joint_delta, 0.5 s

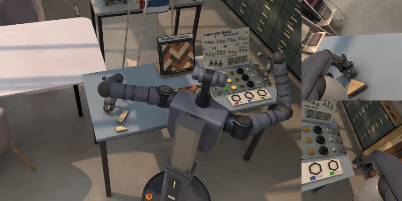R joints 79 36 -31 98 53 -115 33, 572 -254 361, 0 0 -100, 100 0 0, 96, tips 15 -12 123, 21 106 124, 4 106 125, -13 107 122, -28 104 102. L joints 78 118 -109 104 80 -96 168, 85 624 20, 0 0 -100, 100 1 0, 47, tips 15 -16 124, 24 -78 126, 6 -78 125, -10 -40 66, -21 -39 60. Torso joints 697. Base. Camera -1034 -210 1530, 63 29 -72, 47 -88 5

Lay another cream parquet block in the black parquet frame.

Rt500500500 L500500500500500500500485t500493500i500510500m500509500r500500500l500500500 B500500500
